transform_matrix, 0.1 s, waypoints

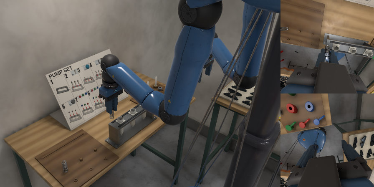R 300 -350 981, 0 0 -100, 0 -100 0, 94. L 439 212 996, 0 0 -100, 0 -100 0, 19. Base. Camera -261 859 1710, 53 -64 -55, -76 -65 2
right matrix: 1.000 0.000 -0.001 0.300 0.000 -1.000 -0.001 -0.350 -0.001 0.001 -1.000 0.981; gripper: 0.094
left matrix: 1.000 -0.004 0.003 0.439 -0.004 -1.000 0.005 0.212 0.003 -0.005 -1.000 0.996; gripper: 0.019
base: 0.000 0.000 0.000

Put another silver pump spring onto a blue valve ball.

right matrix: 1.000 0.000 0.000 0.300 0.000 -1.000 0.000 -0.350 0.000 0.000 -1.000 0.982
left matrix: 1.000 -0.004 0.006 0.435 -0.004 -1.000 0.001 0.150 0.006 -0.001 -1.000 0.995; gripper: 0.016
